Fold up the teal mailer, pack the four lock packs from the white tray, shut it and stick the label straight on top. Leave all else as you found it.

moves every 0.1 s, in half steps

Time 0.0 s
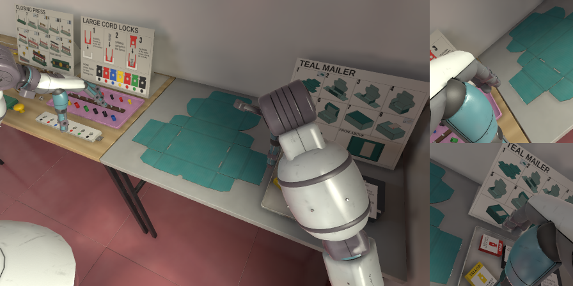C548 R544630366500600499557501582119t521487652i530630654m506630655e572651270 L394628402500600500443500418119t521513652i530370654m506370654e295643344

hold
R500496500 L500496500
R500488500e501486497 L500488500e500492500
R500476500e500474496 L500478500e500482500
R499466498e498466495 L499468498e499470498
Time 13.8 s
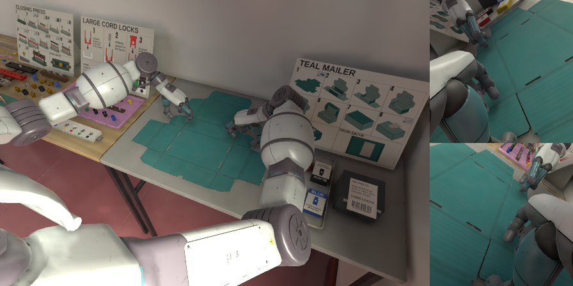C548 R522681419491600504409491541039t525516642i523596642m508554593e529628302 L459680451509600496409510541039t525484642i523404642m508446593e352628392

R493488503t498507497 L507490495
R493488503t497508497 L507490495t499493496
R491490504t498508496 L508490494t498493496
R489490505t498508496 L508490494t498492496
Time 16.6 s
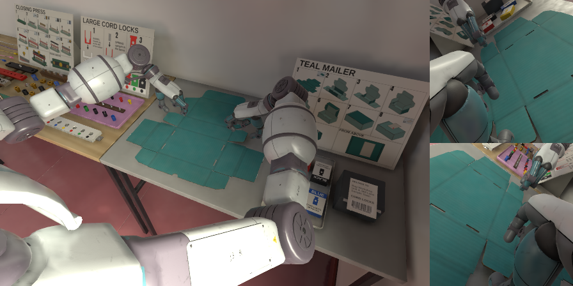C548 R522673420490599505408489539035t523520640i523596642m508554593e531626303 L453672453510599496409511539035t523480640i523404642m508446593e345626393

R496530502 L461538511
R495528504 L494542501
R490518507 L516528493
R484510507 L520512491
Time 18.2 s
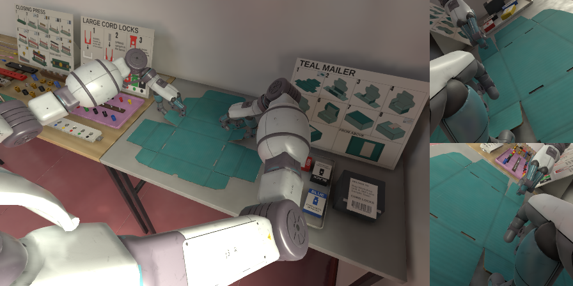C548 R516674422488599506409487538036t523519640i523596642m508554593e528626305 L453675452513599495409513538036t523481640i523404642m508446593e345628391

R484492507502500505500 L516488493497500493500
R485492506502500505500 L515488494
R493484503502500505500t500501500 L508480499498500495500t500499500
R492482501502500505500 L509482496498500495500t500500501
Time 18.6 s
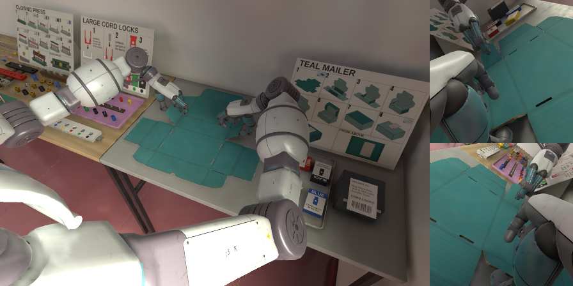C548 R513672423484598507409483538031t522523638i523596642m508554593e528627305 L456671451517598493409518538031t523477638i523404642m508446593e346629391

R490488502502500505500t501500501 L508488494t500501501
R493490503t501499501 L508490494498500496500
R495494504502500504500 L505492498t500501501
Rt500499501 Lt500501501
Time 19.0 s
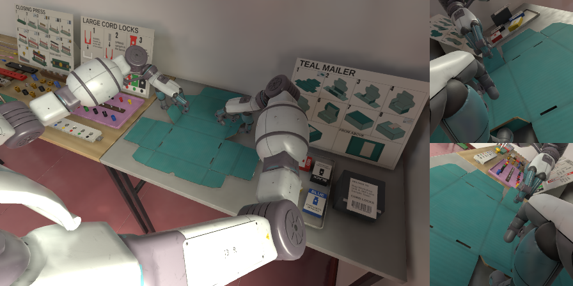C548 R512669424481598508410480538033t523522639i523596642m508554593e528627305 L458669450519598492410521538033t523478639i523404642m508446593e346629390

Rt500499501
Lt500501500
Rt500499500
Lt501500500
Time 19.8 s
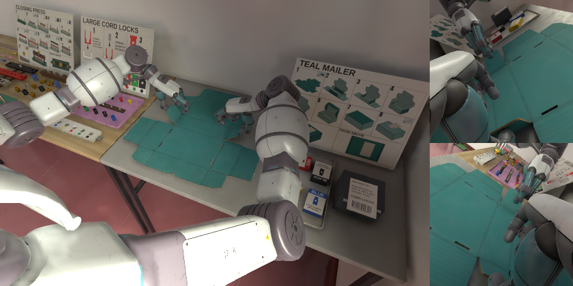C548 R512669424481598508410479538035t523519640i523596642m508554593e527627305 L458669450519598492410521538035t523480640i523404642m508446593e346629390

Rt500501499 Lt500499499
hold
hold
hold
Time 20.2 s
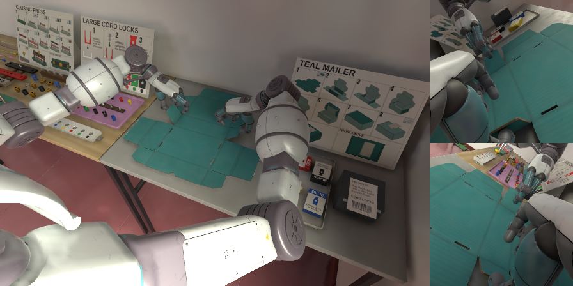C548 R512669424481598508410479538035t523520639i523596642m508554593e527627305 L457669450519598492410521538035t524480639i523404642m508446593e346629390

R496498502502500504500 L501508502498500496500t499500500
R495494502504500509500 L501516502497500493500
R493492503506500515500 L503520501
R493488505508500518500 L504514500
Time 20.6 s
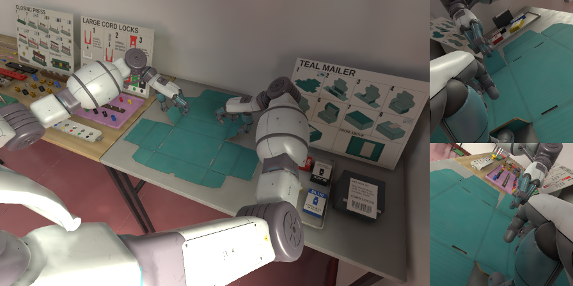C548 R511668424475596511411473537035t523520639i523596642m508554593e527629305 L458671450522597491411524538035t523480639i523404642m508446593e346630389

R492486506508500518500 L507510497
R489490505508500518500 L507510497
R489504505504500514500t499500501 L507508497e501498502
R489518505 L507504497
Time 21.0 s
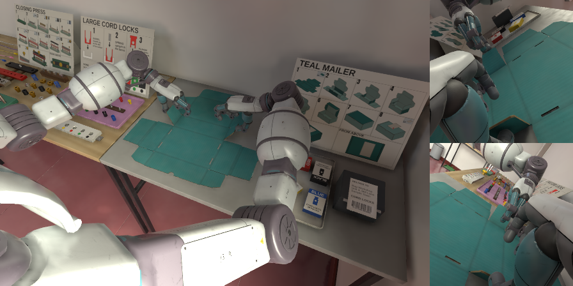C548 R508666425464592515415461535035t523520639i523596642m508554593e524630305 L459673449522597491411524538035t523480639i523404642m508446593e347631389

R484524509498500496500 L507502497
R478526510494500487500t500501500 L509502496
R476524510493500484500 L509500496
R476522510495500483500 L511498495
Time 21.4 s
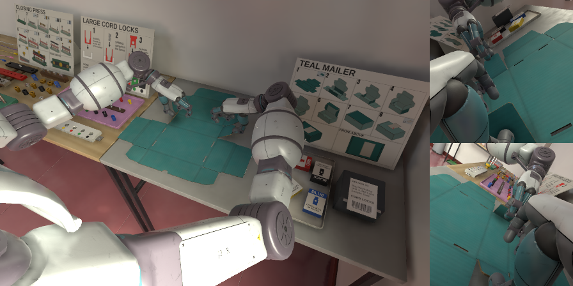C548 R505671427470595512413467536035t523520640i523596642m508554593e523631307 L461673449522597491411524538035t523480640i523404642m508446593e348630389

R478518510495500485500 L515498494
R480510509495500489500t500501500 L517498495
R487504506498500495500 Lt501500500
hold
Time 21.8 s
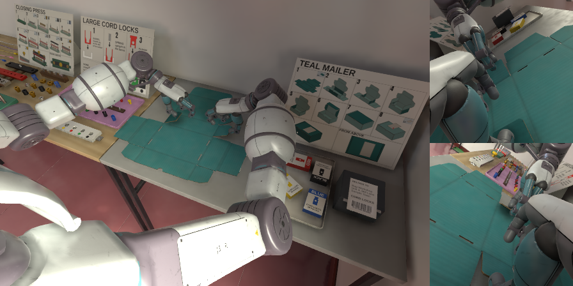C548 R502673428478597509410476537035t523519640i523596642m508554593e522630308 L464673448522597491411524538035t523480639i523404642m508446593e350631389

hold
R498502501500500500500
Rt501501499
L500500500
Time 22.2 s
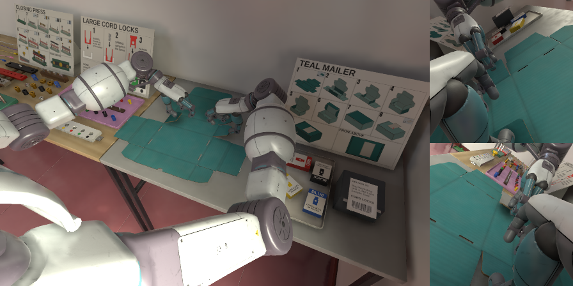C548 R502673428478597509410476537035t523519640i523596642m508554593e522630308 L463673448522597491411524538035t523480639i523404642m508446593e350631389

L500502500499500498500
R504504498 L502508499497498493500
R511506495501500502500t500501500 L500512500494498487500t500500501
R516508493502500504500t500501500 L487504506497500493500t499500501
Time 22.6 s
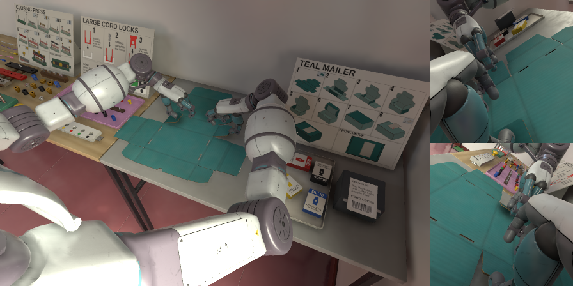C548 R503674428478597509410476537034t523520639i523596642m508554593e522630308 L464674447527596489411529536035t524480640i523404642m508446593e350632388

R517508495502500505500 L471490513501500502500
R514512496502500505500t500499501 L460490518503500507500
R509518496502500505500 L453504518502500510500
R505522498502500505500t500499500 L457522517
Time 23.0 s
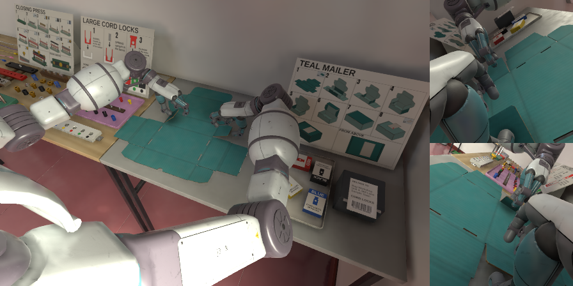C548 R505676427474596511411472537035t523520640i523596642m508554593e522631307 L456673450524597490411526537035t523480640i523404642m508446593e345631389

R504520498503500507500 L462530517
R504522498501500508500 L473536512
R504524498501500506500 L476542510m500501502
R502516505502500504500 L484544509m501501502
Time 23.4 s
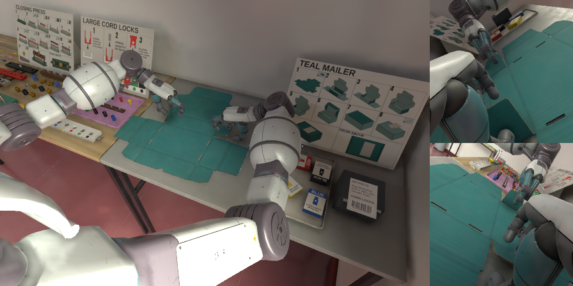C548 R506680426469594513413466536034t523520639i523596642m508554593e520632308 L452674452523597492411524538037t523480640i523404642m508443588e344630389

Lt500500499
L489542505m500503505
Rt499499501 Lm500504508
Lm500505509
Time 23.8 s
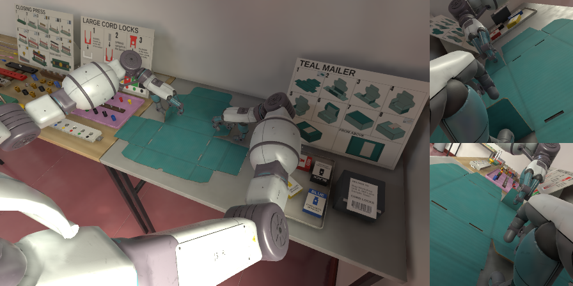C548 R506680426469594513413466536034t524521639i523596642m508554593e520632308 L452674453523597493411524538037t523480640i523404642m509442584e344630389

Rt499499502 Lm500505510
R489506514 L491538504m500505511
R467506523t499498502 L493534503m500504512
R454502529498498501500 L493530503m500504512
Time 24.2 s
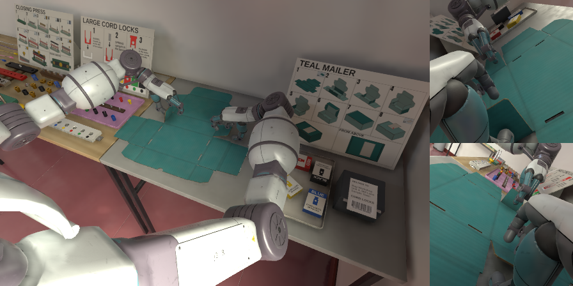C548 R505680427469594513413466536034t523520639i523596642m508554593e520633308 L451674453522597493411523538036t523480639i523404642m509444586e343630389

R459494527497498497500 L493524503m499503511
R474490520496500491500 L493524503m499503512
R484490514496500486500 Lm500503512
R487488510497500488500t501501500e510488502
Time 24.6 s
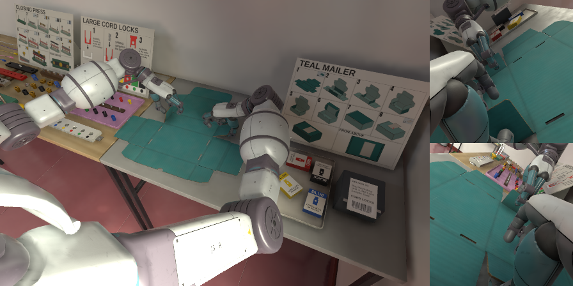C548 R498678430475596510411473536036t522518641i523596642m508554593e518632310 L451672453522597493411524538034t523480639i523404642m508447594e343630389

R481484512498500495500t501501499
R479480516 Lm500503507
R472482517t500501499
R470488515t500501499
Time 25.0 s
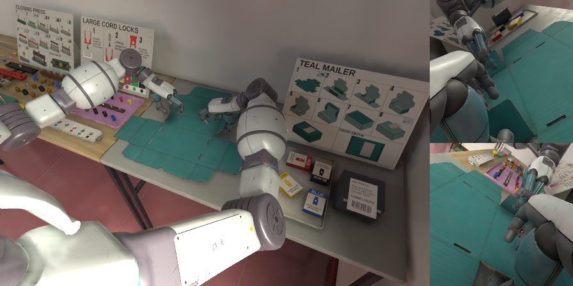C548 R494674432478597510410476537036t523519640i523596642m508554593e519631312 L452672452523597492411524538034t523480639i523404642m509447600e343630389

R468492516 Lm500503502
R470494517 Lm500503500
R470496517501500502500t500501500 Lm500502499
R472498517502500504500 Lm500503498
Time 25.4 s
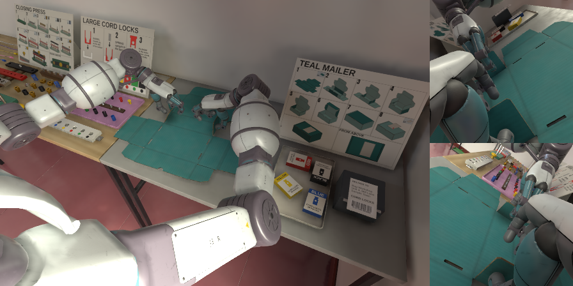C548 R488672434477597510410475537035t523520639i523596642m508554593e517631314 L452672452523597492411524538035t523480639i523404642m508446600e343630389

R472498517503500507500 Lm500503498
R474500516502500510500 Lm500503498
R473504514502500510500 Lm500503497
R473510514503500507500 Lm500503497
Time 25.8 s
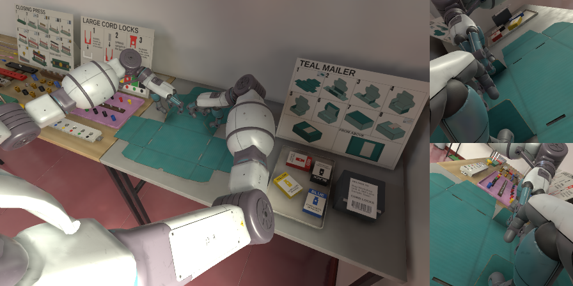C548 R483671437471595512412469536035t523520640i523596642m508554593e514633315 L452673453523597492411524538034t523480639i523404642m508447594e343630389

R473512514502500505500 Lm500502497
R474514516502500504500 Lm500501500
R478518514 Lm500501502
R492512506499500498500 Lm500500505
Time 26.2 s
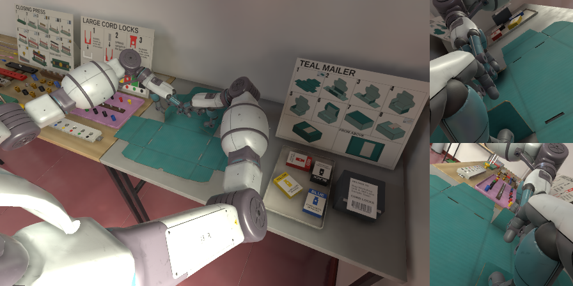C548 R478673439469594513413466535034t523520640i523596642m508554593e510634317 L451673453523597492410524538034t523480639i523404642m508448587e343630389

R517496495497500493500
R542486486495502489500 L504516498m500499507
R554492483494502487500 L515500495m500499507
R544502485493500490500 L519492494m500501506
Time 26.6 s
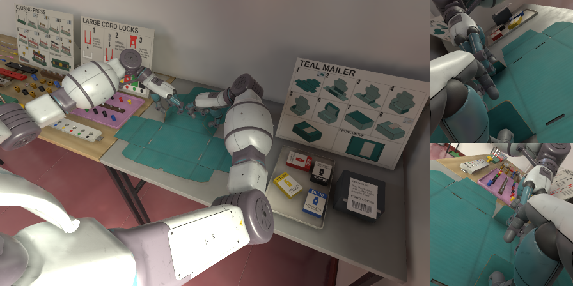C548 R484672436475596511411473537034t523521639i523596642m508554593e515633314 L452673453522597492410524537035t523480639i523404642m508446591e343630389

L514492496m500500505
R505502498t500499500 Lm500499501
Lm500499499
L499504498500500500500m500499498
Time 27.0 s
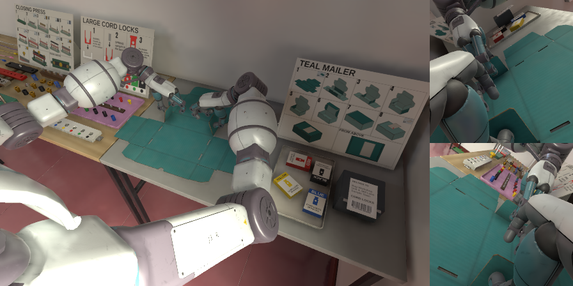C548 R487672435478597509410476537035t523520639i523596642m508554593e516631314 L454671452522597490410524537035t523480639i523404642m508446594e344630390

R499504498500500500500
hold
L502506499
L502508499
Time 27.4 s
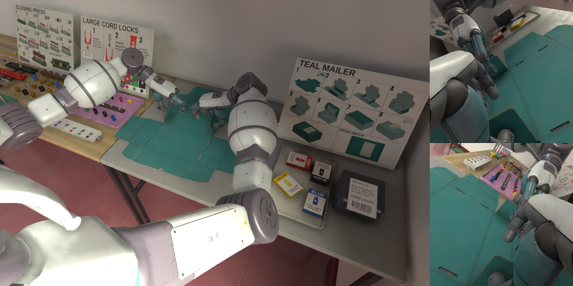C548 R487672435478597509410476537035t523520639i523596642m508554593e516631314 L454671452522597491410524537035t523480639i523404642m508446593e345630390

hold
hold
Lt501500501
hold
R502504499 L501504497
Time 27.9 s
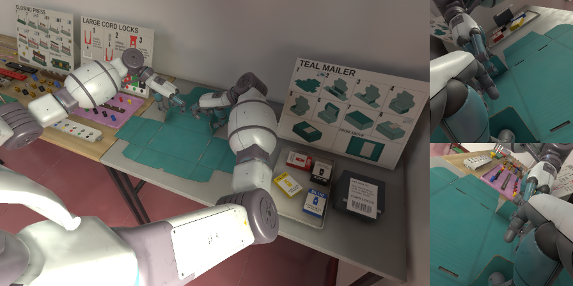C548 R487672435478597509410476537035t523520639i523596642m508554593e516631314 L454672452522597491410524537036t523481640i523404642m508446593e345630390

R516504493 L516502493
R535502485500502500500 L536502487500502500500
R547502477500504500500 L551502482500504500500
R550502476500504500500 L553502481500504500500t500499499e533496505
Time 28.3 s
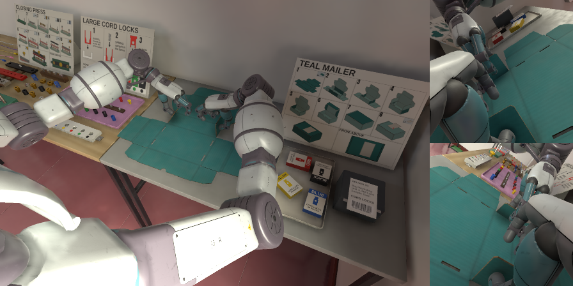C548 R494672432478597510411476539035t523520639i523596642m508554593e518631311 L461672450522597490411524539036t524481640i523404642m508446593e349630390

R549502477500504500500 L552502479500504500500
R546500480500504500500 L545502483t499499499
R529502485 L532502488500502500500
R512502493 Lt499499500
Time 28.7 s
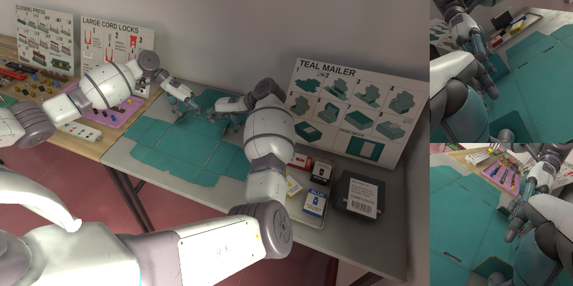C548 R501672429478597510412476540035t523520639i523596642m508554593e522631307 L469672447522597490412524540035t523480639i523404642m508446593e355629390

hold
hold
hold
hold
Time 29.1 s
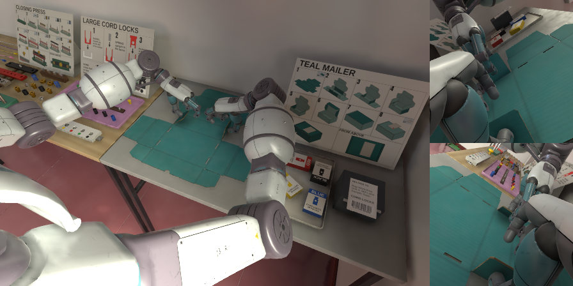C548 R501672429478597510412476540035t523520639i523596642m508554593e522631307 L469672447522597490412524540034t522479639i523404642m508446593e355629391

hold
L500498500t501501500
hold
L500498500
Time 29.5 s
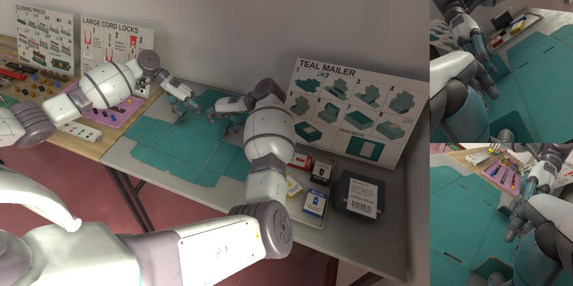C548 R501672429478597510412476540035t523520639i523596642m508554593e522631307 L469672447522597490412524540035t523480640i523404642m508446593e355629391

hold
R500502500
hold
R502502499 L501504497
R507502497500502500500 L500508491500502500500
R512502493 L498512486
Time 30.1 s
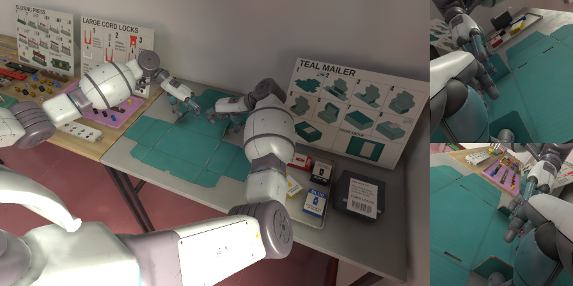C548 R502672429478597510412476541035t523520639i523596642m508554593e522631307 L469672446522597490412524541035t523480639i523404642m508446593e355630390

R516500491500502500500 L497514484500504500500
R512500493500502500500 L499512487t501500501
hold
R502502499
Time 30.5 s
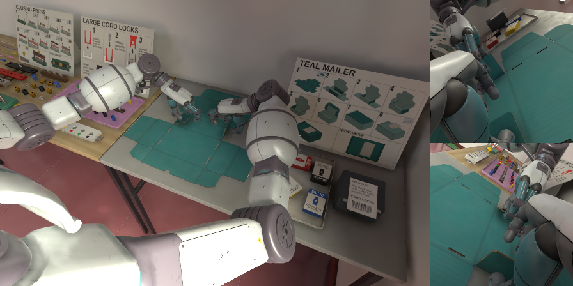C548 R504672427478597511412476542035t523520639i523596642m508554593e523631305 L469674444521597490413524542036t523481640i523404642m508446593e355631389

hold
hold
L480512504
L463522510
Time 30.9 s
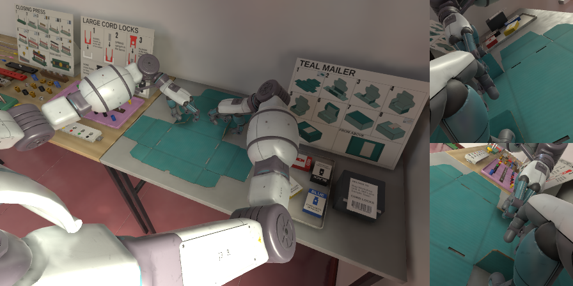C548 R504672427478597511412476542035t523520639i523596642m508554593e523631305 L467676444521597490413524542035t524480640i523404642m508446593e354631389

L456522515t500500499
L467512514t499500499
R500500500 L477504512
L486502508
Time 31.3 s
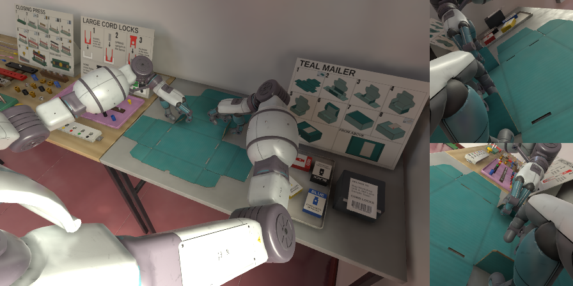C548 R504672427478597511412476542035t523520639i523596642m508554593e523631305 L460678447522597490413524542035t523480639i523404642m508446593e350631389

L496502502
L507500497
L514500492
L520500491
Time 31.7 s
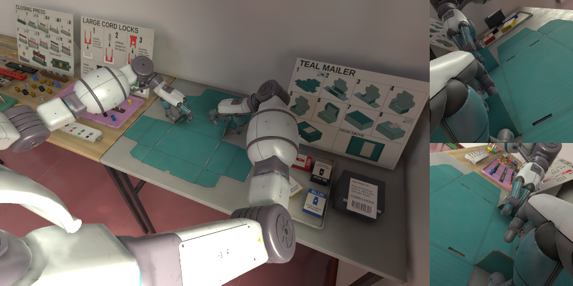C548 R504672427478597510412476542035t523520639i523596642m508554593e523631305 L462678446522597490413524542035t523480639i523404642m508446593e350632388

L522500490
L522500490
hold
L505502496t500500501
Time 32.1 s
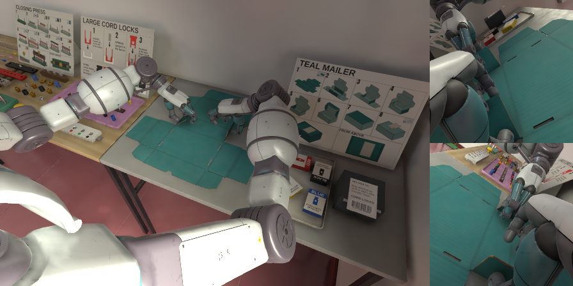C548 R504672427478597510412476542035t523520639i523596642m508554593e523631305 L465678444521597490413524542035t523480639i523404642m508446593e353632388

L500502500
hold
Lt501500500
R502492499 L504502498
R504476498e514492496 L511502495
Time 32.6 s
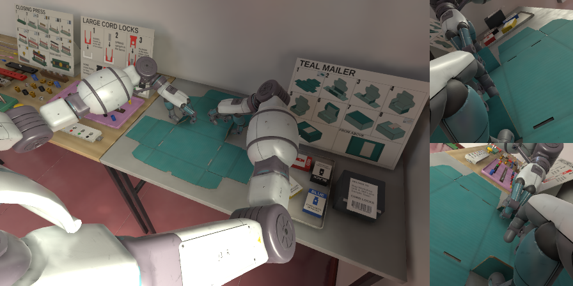C548 R504672427478597510412476542035t523520639i523596642m508554593e523631305 L465678444521597490413524542035t523480640i523404642m508446593e353632388

R504464498e516488497 L509478496
R504460498 L496434502
R504458498 L479400503500492500500
R504458498 L465398489498476501500e426490502
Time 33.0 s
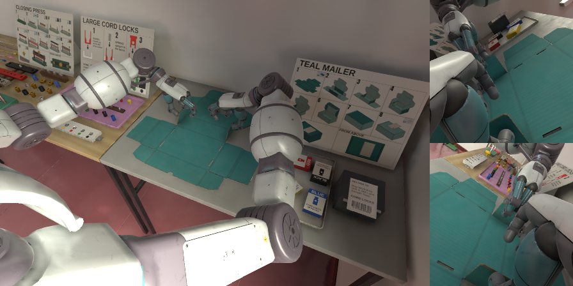C548 R505664427479597511412476542035t523520639i523596642m508554593e526629305 L465666444521597490412524541035t523480640i523404642m508446593e350630390

R498464495 L456426469499458503500
R488466492501500502500 L452452455500444504500
R477478488502502504500 L454474444498436505500
R470494487 L457486438498434505500
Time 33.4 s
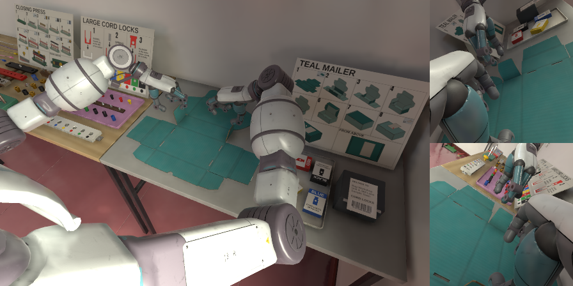C548 R503658425478597511413475542035t523520639i523596642m508554593e528629303 L456655437520598498402520507035t523480640i523404642m508446593e329633384

R466506487502500504500 L462494434500436504500e425536434
R464512487502500504500 L467504429500436504500e449546424
R464514487502502504500 L473518422498434505500e472558416
R464512487502502504500 L477526418498434505500e494566407
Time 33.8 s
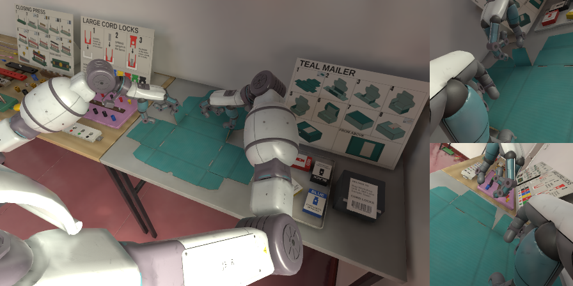C548 R497659423476596512414473543035t523520639i523596642m508554593e526633299 L449655425517599505407517468035t523480640i523404642m508446593e317641369

R463514486 L483538411498434505500
R464512487502500504500 L486546408497434508500
R464512487502500504500 L487552405497434508500
R464512487502502504500 L487554405497434508500
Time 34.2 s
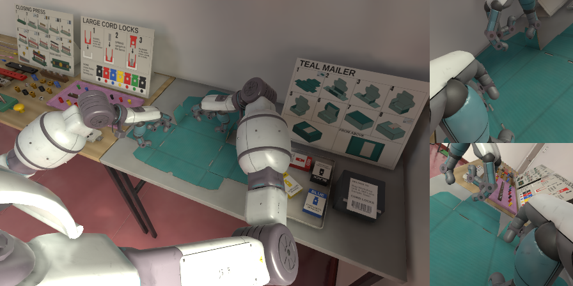C548 R488662420474596513415471543035t523520639i523596642m508554593e524636296 L445664406510599508435513425035t523480640i523404642m508446593e321657346

R471510489502502504500 L490542423497448508500
L496524456499472507500
hold
hold
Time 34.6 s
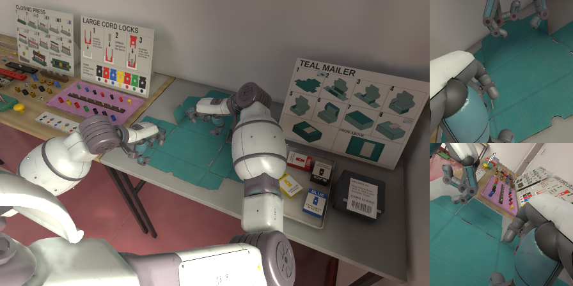C548 R485663418473595515415469544035t523520639i523596642m508554593e522638293 L443669395506599509455511411035t523480640i523404642m508446593e328663332

hold
hold
hold
R499498498
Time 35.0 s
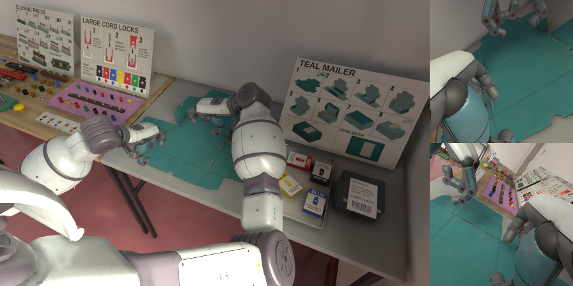C548 R485663419472595514415469544035t523520639i523596642m508554593e522639294 L443669396505599509455510411035t523480640i523404642m508446593e328663333

R500498500 L500500500
hold
hold
hold
hold
